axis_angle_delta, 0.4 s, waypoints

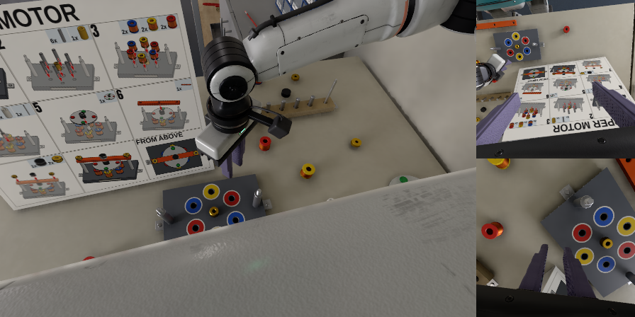R 365 -58 68, 0 0 -100, -65 76 0, 28. L 397 190 475, 0 0 -100, 0 100 0, 128. Base. Head -14 60. Camera 135 -16 508, 49 -12 -87, -24 -97 0

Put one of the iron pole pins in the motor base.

right position: 15.5 -5.4 1.4; rotation: -0.04 -0.07 1.00 3.9
left position: 0.0 0.0 0.0
